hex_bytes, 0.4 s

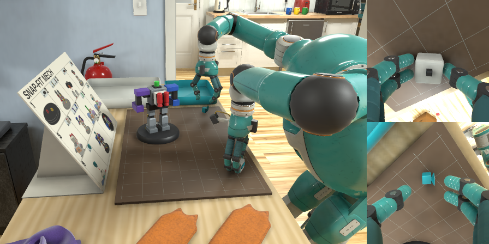R 90 401 1143, 0 100 0, 86 0 -50, 44, tips 0 -31 146, 12 30 146, -12 30 146. L 150 442 728, -1 100 0, 46 0 89, 37, tips 0 27 146, 12 -26 147, -12 -27 147. Base. Camera 1302, 0 41 91, 100 -1 0

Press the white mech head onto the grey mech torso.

800800800800800800A69800800800800800800800800800800800800800800800DED8007C77F580082780080084C7FB800800800
